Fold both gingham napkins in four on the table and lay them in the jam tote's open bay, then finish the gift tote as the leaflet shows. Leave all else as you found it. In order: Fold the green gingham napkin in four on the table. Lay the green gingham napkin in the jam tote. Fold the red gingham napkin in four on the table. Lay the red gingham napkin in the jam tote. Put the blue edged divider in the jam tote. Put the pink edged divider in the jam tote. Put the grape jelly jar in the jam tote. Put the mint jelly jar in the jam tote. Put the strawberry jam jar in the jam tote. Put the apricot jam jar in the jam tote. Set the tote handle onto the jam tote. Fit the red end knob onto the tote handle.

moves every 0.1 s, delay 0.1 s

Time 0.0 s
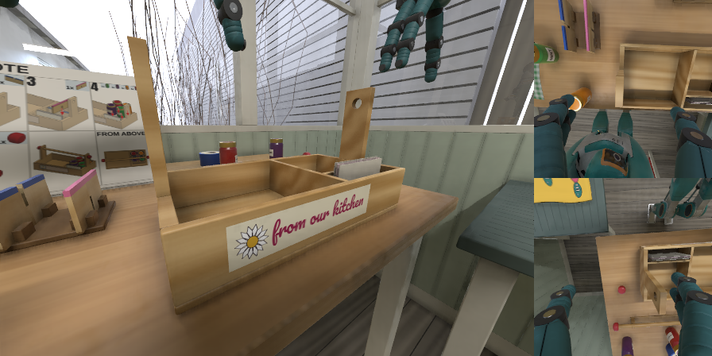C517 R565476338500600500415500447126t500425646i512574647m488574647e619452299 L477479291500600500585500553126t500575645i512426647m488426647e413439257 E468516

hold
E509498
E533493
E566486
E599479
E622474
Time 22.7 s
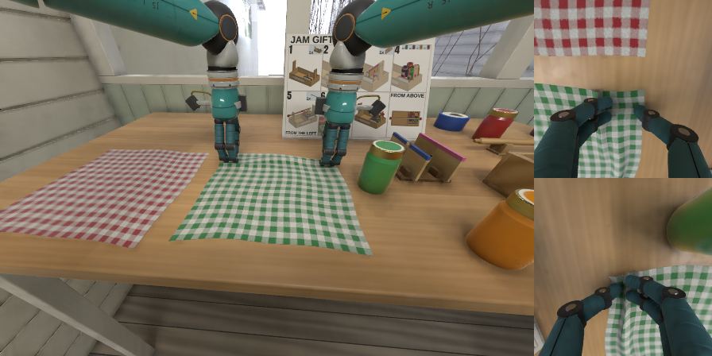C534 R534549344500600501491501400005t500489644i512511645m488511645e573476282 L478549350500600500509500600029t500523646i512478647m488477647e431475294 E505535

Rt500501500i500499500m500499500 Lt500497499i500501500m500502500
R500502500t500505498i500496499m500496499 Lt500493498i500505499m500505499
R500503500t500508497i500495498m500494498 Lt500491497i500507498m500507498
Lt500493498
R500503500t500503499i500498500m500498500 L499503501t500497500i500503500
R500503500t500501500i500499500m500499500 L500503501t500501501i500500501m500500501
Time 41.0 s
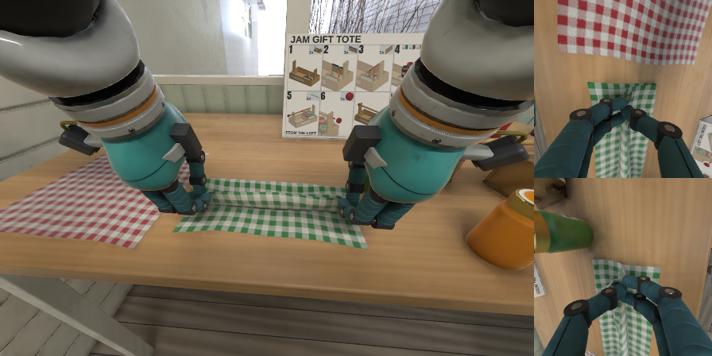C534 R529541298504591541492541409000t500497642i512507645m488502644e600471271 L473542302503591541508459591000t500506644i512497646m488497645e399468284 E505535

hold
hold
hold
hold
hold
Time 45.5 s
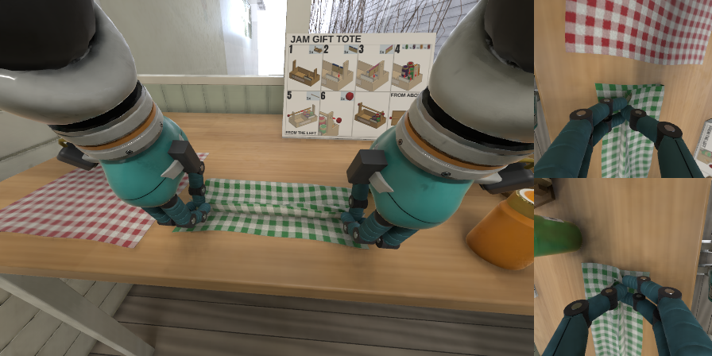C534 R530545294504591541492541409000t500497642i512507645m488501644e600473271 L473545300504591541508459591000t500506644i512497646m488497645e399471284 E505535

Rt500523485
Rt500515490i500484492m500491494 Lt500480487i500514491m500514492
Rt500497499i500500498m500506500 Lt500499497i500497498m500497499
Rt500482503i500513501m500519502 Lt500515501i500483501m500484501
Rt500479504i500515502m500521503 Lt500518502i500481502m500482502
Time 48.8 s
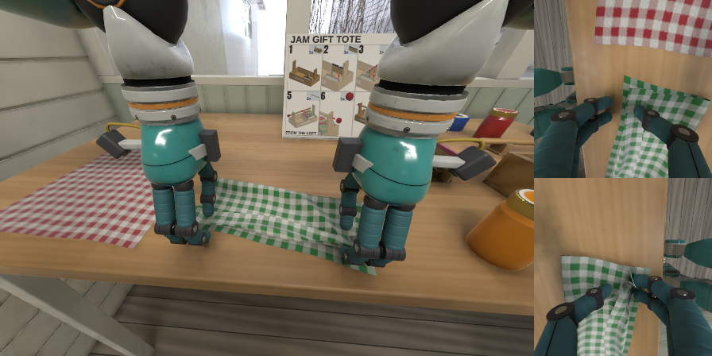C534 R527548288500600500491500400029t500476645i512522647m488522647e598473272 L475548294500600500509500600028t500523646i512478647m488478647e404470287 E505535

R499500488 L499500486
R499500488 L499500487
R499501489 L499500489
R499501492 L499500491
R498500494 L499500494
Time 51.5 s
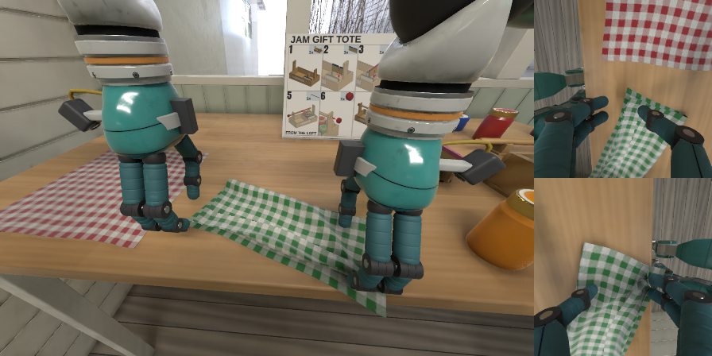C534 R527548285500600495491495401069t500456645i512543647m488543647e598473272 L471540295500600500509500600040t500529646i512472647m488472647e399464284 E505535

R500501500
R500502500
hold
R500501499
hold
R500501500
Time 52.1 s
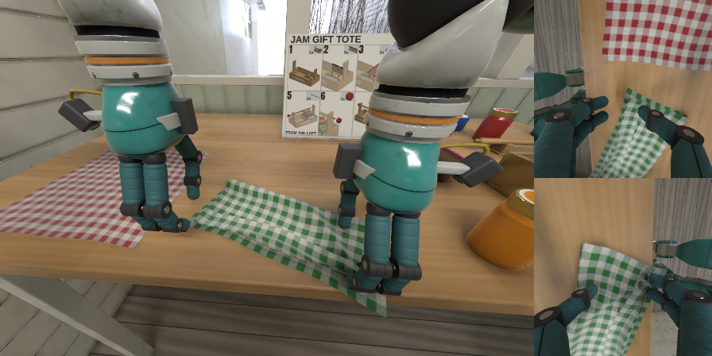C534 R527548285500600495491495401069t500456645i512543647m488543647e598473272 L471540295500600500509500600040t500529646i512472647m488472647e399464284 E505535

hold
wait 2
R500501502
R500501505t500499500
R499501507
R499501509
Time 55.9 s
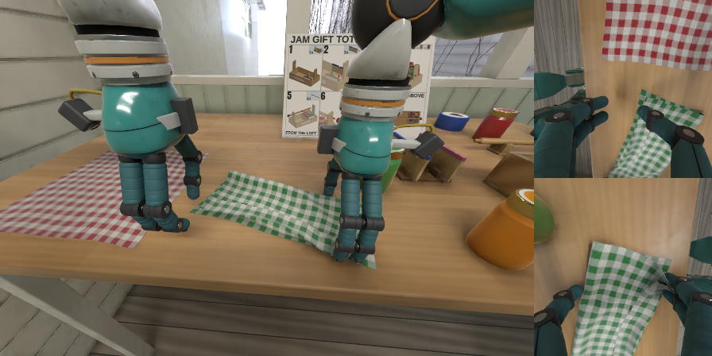C534 R526548298500600495491495401110t500435645i512562647m488563646e594474274 L471540295500600500509500600040t500529646i512472647m488472647e399464284 E505535

Rt500512502i500490501m500491502
Ri500492501m500493501
Rt500506500i500497500
Rt500501500
Rm500501499
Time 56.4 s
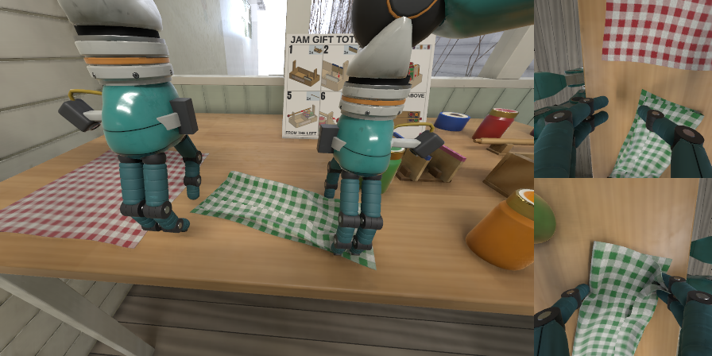C534 R526548299500600496491496401093t500444647i512553648m488555648e594474274 L471540295500600500509500600040t500529646i512472647m488472647e399464284 E505535

Rm500500499
Rt500500499i500499499
L501500501t500498500i500502500m500501500
Rm500499500 L504500504500500499500t500495499i500504499m500504499
Rt500501500i500499500 L509500507500500497500t500495500i500505500m500505500
L515500512500500496500t500492498i500506499m500506499
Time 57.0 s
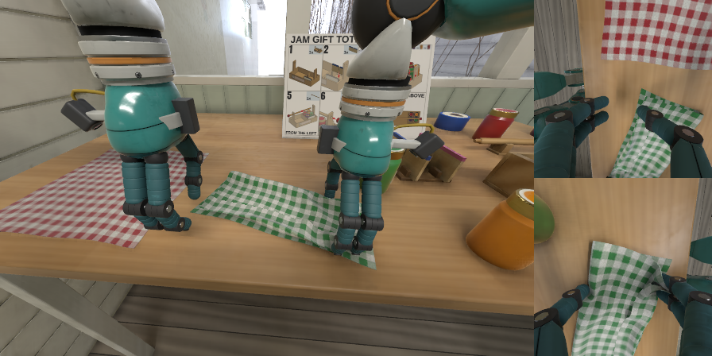C534 R526548298500600495491495401092t500444646i512552647m488555647e594474274 L471540296500600500509500600037t500527645i512474647m488473647e399464285 E505535

L520499515500500495500t500500501i500501500m500500501
L522499515499500494500t500499500i500502500m500502500
L522500514499500494500t500492497i500507498m500507498
L521501514500500494500t500495500i500504500m500505500
L522501512500500495500i500504501m500504501
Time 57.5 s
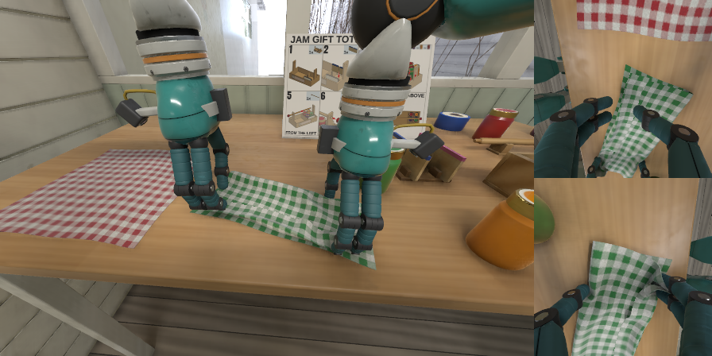C534 R526548298500600495491495401091t500445646i512552647m488554647e594474274 L482540303510600498509501600024t500521644i512479646m488479646e405467287 E505535

L522503511t500499502i500502501m500503501
L522507511t500497501i500504500m500504500
L522511511t500492497i500506498m500507498
L521513510t500499500i500501500m500501500
L516510507i500500501m500500501
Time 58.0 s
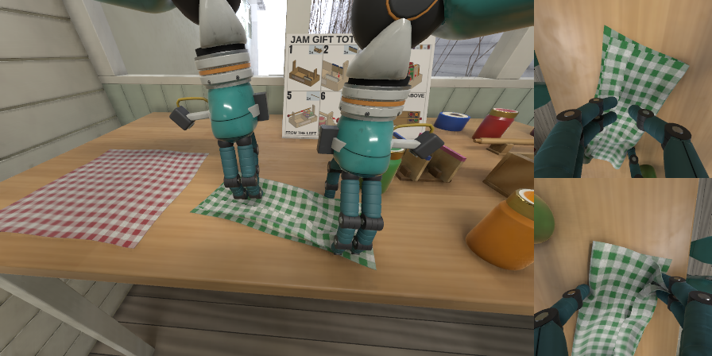C534 R526548298500600495491495401091t500445646i512552647m488554647e594474274 L494543309514599498509501600012t500514645i512485646m488486646e415471291 E505535

L510506504m500499501
L504503502
hold
hold
hold
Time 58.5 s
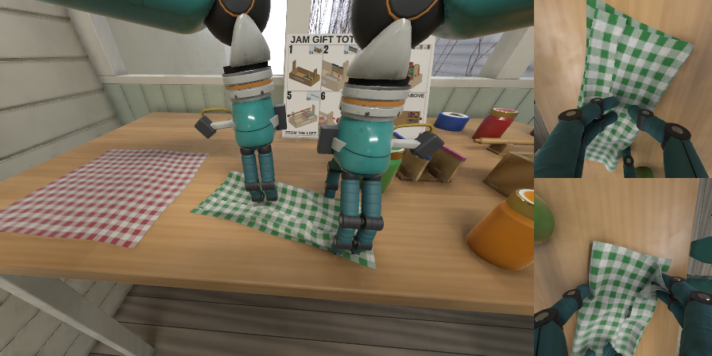C534 R526548298500600495491495401091t500445646i512552647m488554647e594474274 L499546312514599498509500600013t500515645i512485647m488486647e420473292 E505535

L500501500
L500502500
L501504500
L501504500
L500504500
L500504500
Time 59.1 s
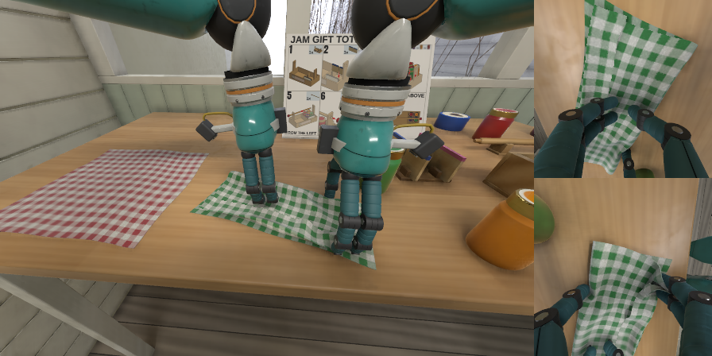C534 R526548298500600495491495401091t500445646i512552647m488554647e594474274 L499547312514599498509500600013t500515645i512485647m488486647e421474292 E505535

L501504500
L501504500
L500504499
L500504500
L500504500
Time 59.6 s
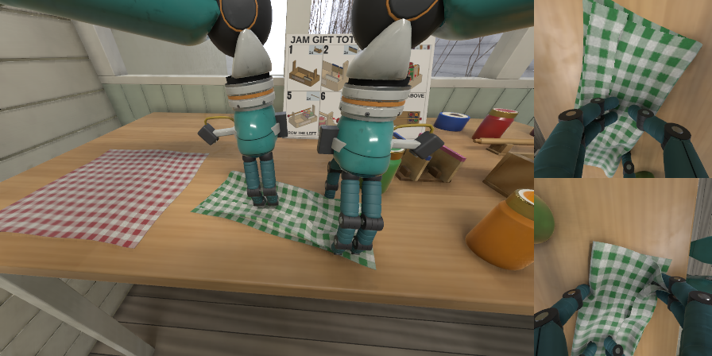C534 R526548299500600495491495401091t500445646i512552647m488554647e594474274 L499549312514599498509500600012t500515645i512486646m488486647e421475292 E505535

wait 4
R500500500 Li500498502
R501498499 Li500497502
R503497498
R504496498
R504496497
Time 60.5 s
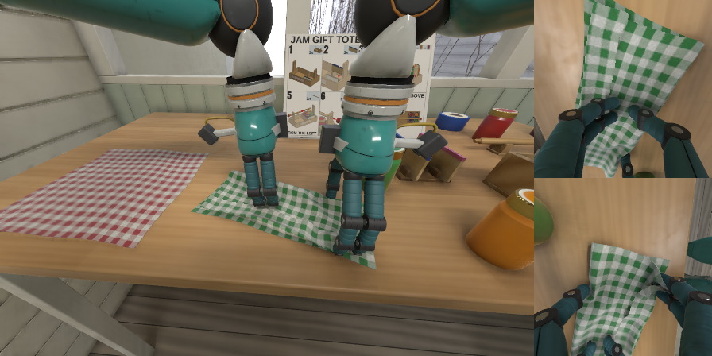C534 R526548298500600495491495401091t500445646i512552647m488554647e594474274 L499549312514599498509500600012t500515645i512487646m488486647e421475292 E505535

R503496497
R503496497 Li500496502
R503496498
R504496498 Li500496503
R503496497
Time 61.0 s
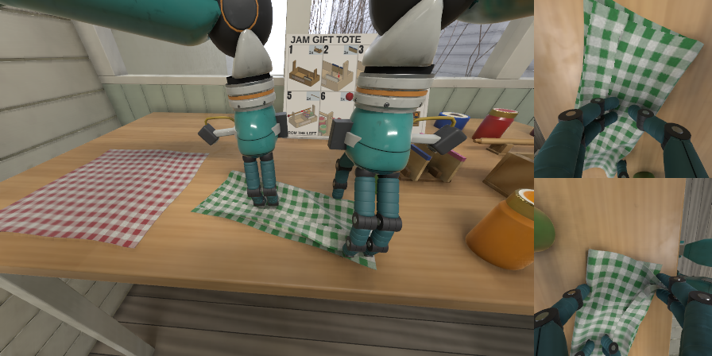C534 R528546296500600495491495401091t500445646i512552647m488554647e597472273 L499549312514599498509500600012t500515645i512486646m488486647e421475292 E505535

R502496497t500499500i500503500m500501500
R503496498t500492500i500510500m500508500 Li500496502
R504497498m500510500 L500504500
R504497498m500509499 Li500495502
R503497497m500507499
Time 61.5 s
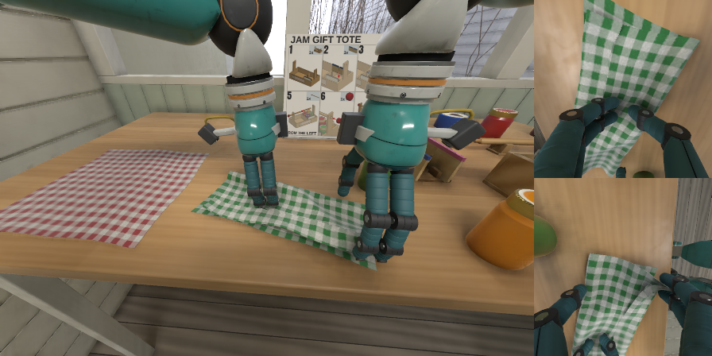C534 R530544295500600495491495401103t500439646i512559647m488559648e599471272 L499548312514599498509500600012t500515645i512486647m488486647e421475292 E505535

R503496497m500506498
R503496498m500506498 L499504500
Rm500506498
hold
Rm500507498
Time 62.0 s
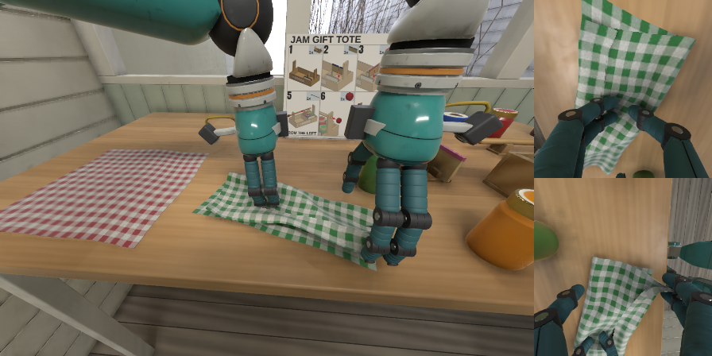C534 R531542294499600495491495401107t500437646i512561647m488561647e600470271 L500548312514599498509500600013t500515645i512485647m488486647e421475292 E505535

hold
hold
L499506500i500497502
L499507500
Li500498502
hold
L499508500
hold
Rm500507498 Li500498502
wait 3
R502500499
R503499498
R504499498
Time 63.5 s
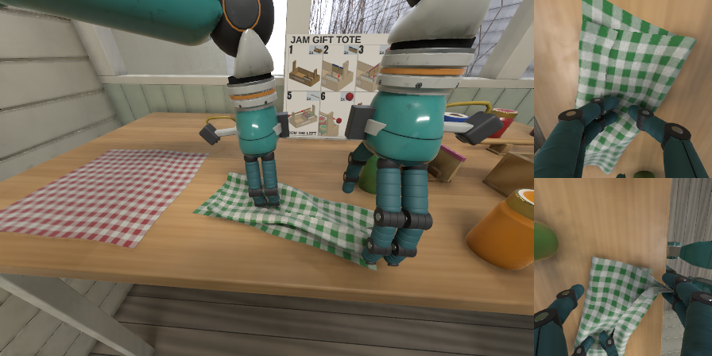C534 R531542294499600495490495401108t500437646i512561647m488562646e600470271 L500548311514599498509501600013t500515645i512486646m488486647e422475292 E505535

R504499498499499500500
R504499497
R504499496m500507499
R504499496
R504499496m500509498
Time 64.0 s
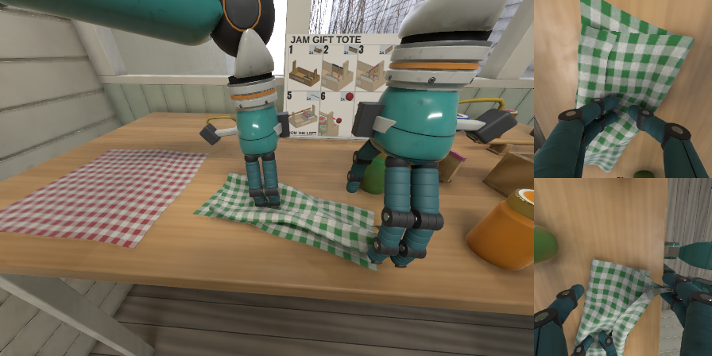C534 R532541293499600495490495401106t500437646i512561647m488559647e602469270 L500548311514599498509501600013t500515645i512486647m488486647e422475292 E505535

R504499496m500511498 L498508501501500500500
R504498496m500512497
R502498498m500498500
R501498499m500494501
R501499499
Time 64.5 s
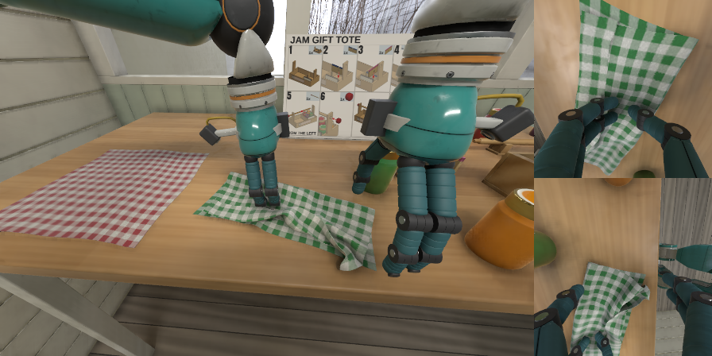C534 R533540291499600495491495401110t500437646i512561647m488567646e603468269 L500548312514599498509500600013t500515645i512486646m488486647e421475292 E505535

hold
hold
Rm500499500
hold
hold
R500500502
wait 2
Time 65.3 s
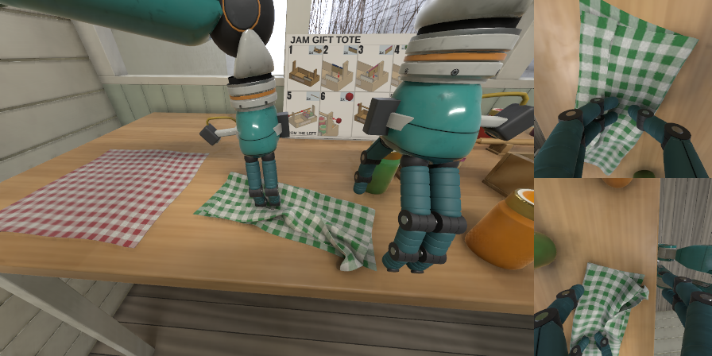C534 R534539291499600495491495401108t500437646i512561647m488562646e603468269 L500548312514599498509500600013t500515645i512486646m488486647e421475292 E505535

R497501497t500501500i500499500m500498500
R494501492499500500500t500503501i500497501m500496501
R490501487t500516502i500488502m500487502
R488501484498500500500t500506499i500493499m500493500
R487501482498500500500t500507498i500491499m500490499
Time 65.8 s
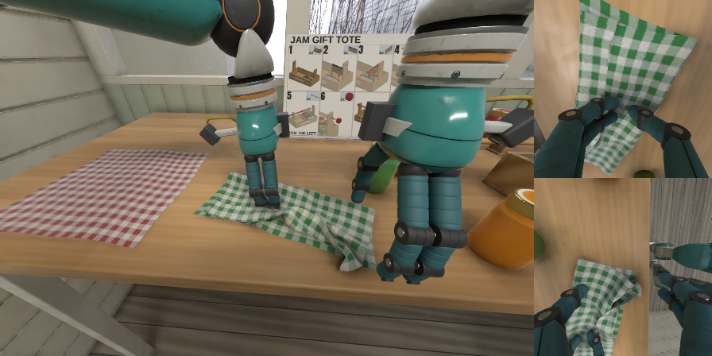C534 R531540286499600494491494401091t500446647i512555648m488554648e602469270 L500548312514599498509500600013t500515645i512486646m488486647e421475292 E505535

R487501482497500500500t500503498i500492499m500491499
R489501483497500500500t500505500i500489500m500489500
R491502486497500500500t500507500i500488500m500488500
R492502489t500508500i500488500m500488500
R493502492498500501500t500508500i500488500m500488500
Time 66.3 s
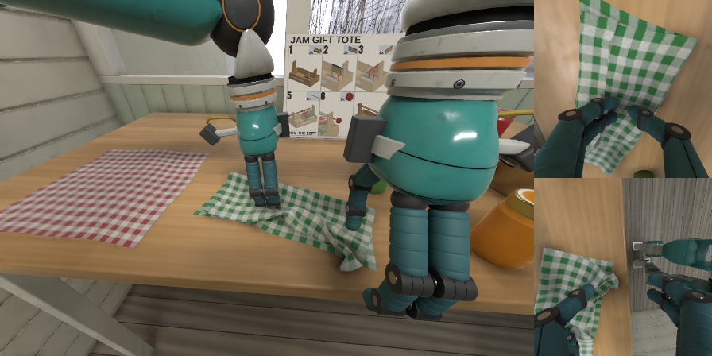C534 R525540277499599489491489401069t500453646i512540647m488539647e598471272 L500548312514599498509500600013t500515645i512486646m488486647e421475292 E505535

R496503496498500501500t500508500i500488500m500488500
R498505498498500500500t500511500i500488500m500489500
R500510500t500512500i500495500m500495500
R500513501t500512500i500496500m500496500
R500513501t500505499i500494499m500495499
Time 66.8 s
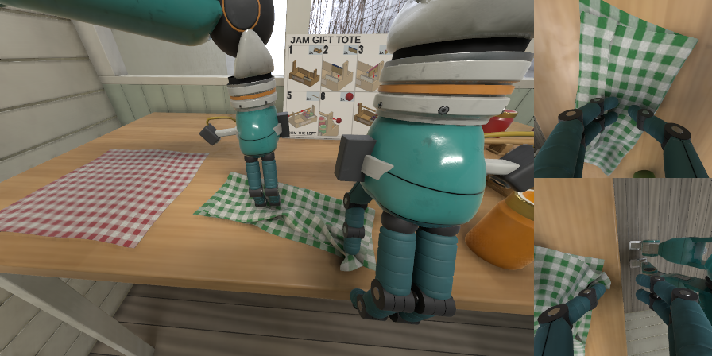C534 R523543275499599487491487401039t500469646i512525647m488525647e597473273 L500548312514599498509500600013t500515645i512486646m488486647e421475292 E505535

R500511501t500514496i500485496m500485496
Rt500502500i500498500m500499500
Rt500510498i500495499m500495499
Rt500497502i500507502m500507502
hold
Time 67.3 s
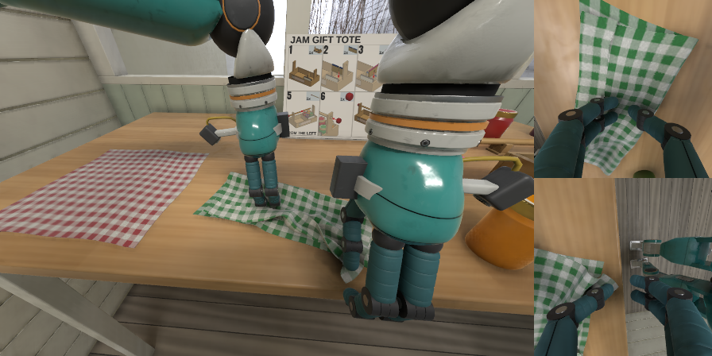C534 R523547275499599487491487401019t500480644i512517645m488517645e597476273 L500548312514599498509500600013t500515645i512486646m488486647e421475292 E505535

R500501501
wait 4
R500501501
hold
R500502500
hold
hold
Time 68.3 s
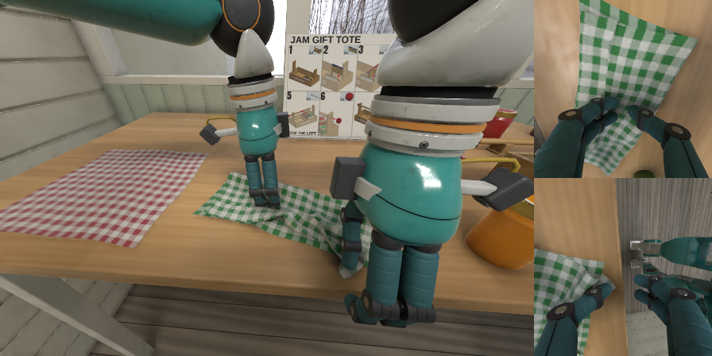C534 R523547275499599487491487401029t500476646i512523647m488523647e597476273 L500548312514599498509500600013t500515645i512486646m488486647e421475292 E505535

R500501501
R500502501
hold
hold
R500501501
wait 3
R502501500
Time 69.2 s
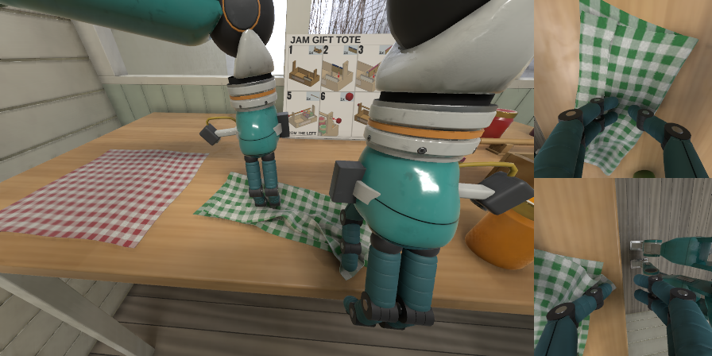C534 R523548275499599487491487401029t500476645i512523647m488523647e597476273 L500548312514599499509500600013t500515645i512486646m488486647e421475292 E505535

R505501499
R508501498
R508501498
R508501498
R508501498
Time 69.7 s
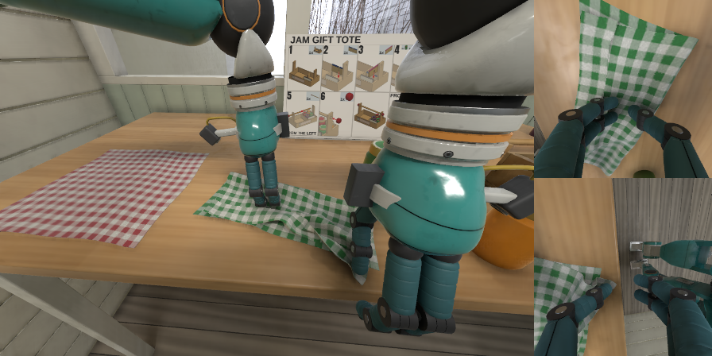C534 R526548274499599487491487401029t500476645i512523647m488523647e599476271 L500548312514599499509500600013t500515645i512486646m488486647e421475292 E505535

R508501498
R508501498
R508501498
R508501498
R506501498
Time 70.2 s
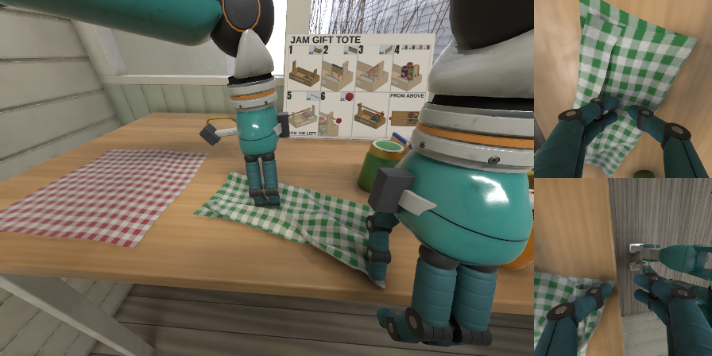C534 R531548272499599487491487401029t500476645i512523647m488523647e603475269 L500548312514599498509500600013t500515645i512486646m488486647e421475292 E505535

R503501500
hold
Rt500499500
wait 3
R500502500
hold
Rt500498501
hold
hold
R500503500 L499499501i500497502m500499500
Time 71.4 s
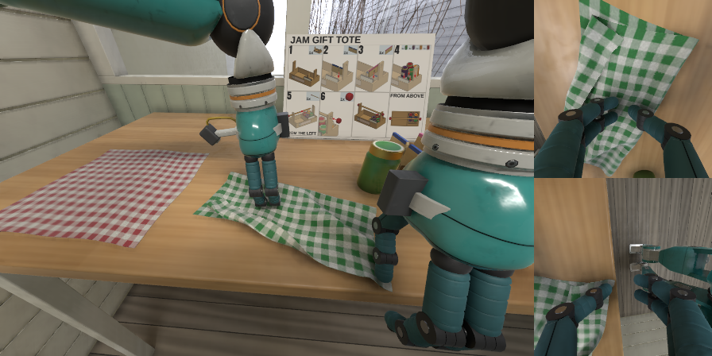C534 R532548272499599487491487401029t500476645i512523647m488523647e605475268 L500548312514599499509500600013t500515645i512486646m488486647e421475292 E505535

L497496501t500503500i500494502m500497500
R500502500 L496491501500501500500
L494486500501502501500t500503500i500498499m500497500
L491489501501506503500i500501498
L488495501501509504500t500502500i500500499m500498500
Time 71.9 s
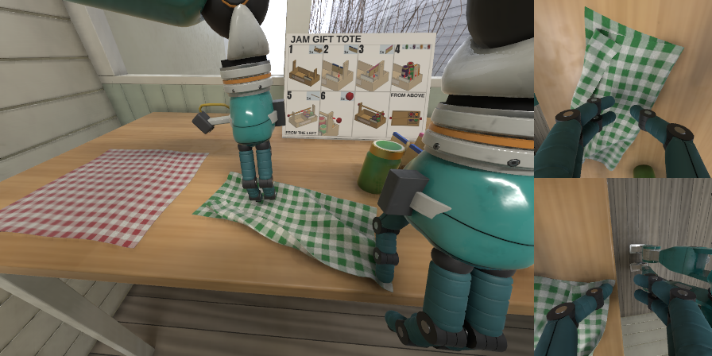C534 R532548271499599487491487401029t500477645i512523647m488523647e605475267 L498544312513599499512499599020t500519646i512481648m488483647e420472292 E505535

R500503500t500497501 L483499502501510505500t500501500i500500499
L479500503501511505500t500502500i500499500m500498500
L475500503501511505500t500501500
L473500504501510505500t500501500i500499500
L478500504501508504500i500499500
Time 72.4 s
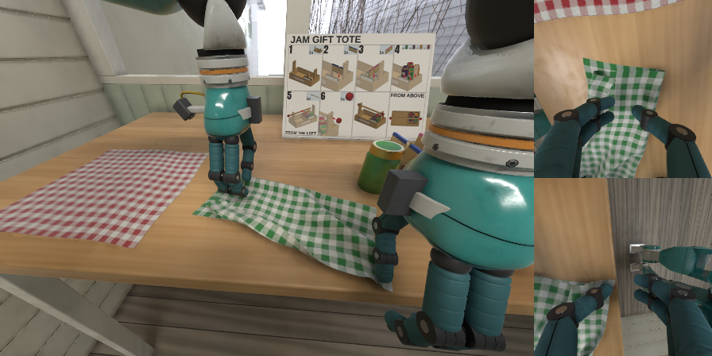C534 R532548272499599487491487401029t500477645i512523647m488523647e605475267 L486543313504600500531499595023t500521646i512481647m488480647e415469291 E505535

Rt500496502 L485500503500505503500
L492500501
L497501501500501501500
L500501500
Rt500495501
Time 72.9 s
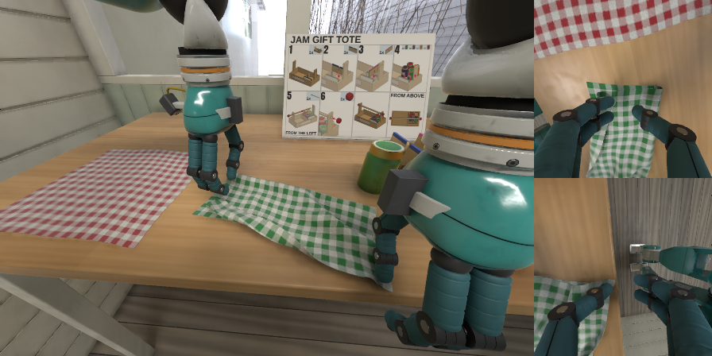C534 R532548272499599487491487401029t500477646i512523647m488523647e605475267 L480543314500600500538500593024t500521646i512480647m488480647e412468290 E505535

L501501500
R500502500 L502503499500503500500
L503506497500507500500
L503507496500508500500
R500503500 L503506496499508500500
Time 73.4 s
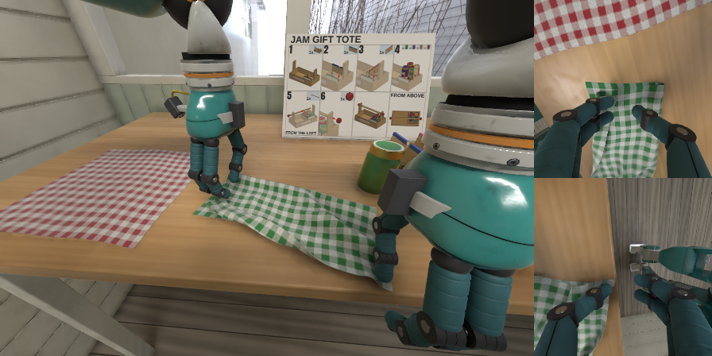C534 R532548272499599487491487401029t500476646i512523647m488523647e605475267 L481544313500600500544500590024t500521646i512480647m488480647e412468290 E505535

L504506496499508500500
Rt500495501 L504507496500508500500
L502505498500505500500
hold
hold
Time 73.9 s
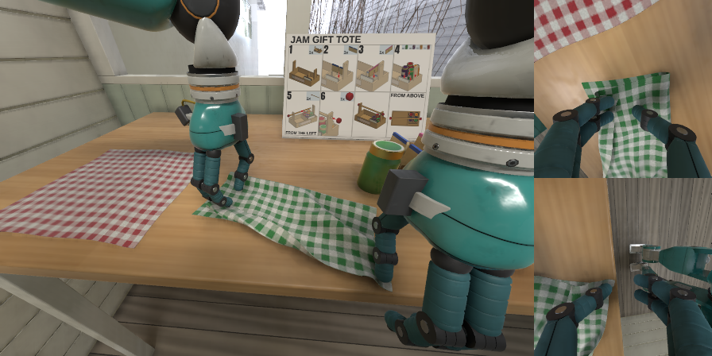C534 R532548272499599487491487401029t500476645i512523647m488523647e605475267 L483547311500600500554500584024t500521646i512480647m488480647e414470291 E505535

hold
L500501500
R500502500 L500502500
L500503500
L500503500
L500503500
hold
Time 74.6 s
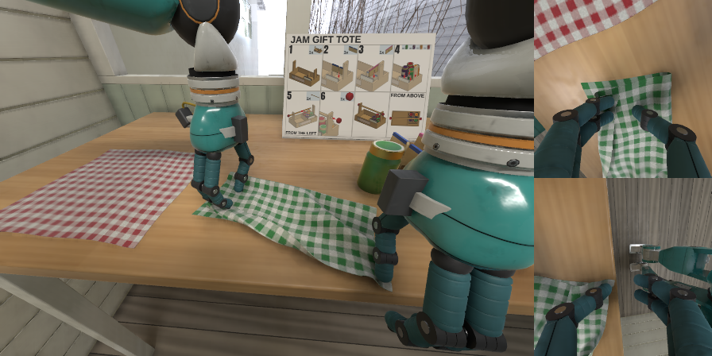C534 R532548271499599487491487401030t500476645i512523647m488523647e605475267 L483548311500600500554500584024t500521646i512480647m488480647e414471291 E505535

L500502501
L500503501
L500503500
R500503500 L500503500
hold
Rt500496502
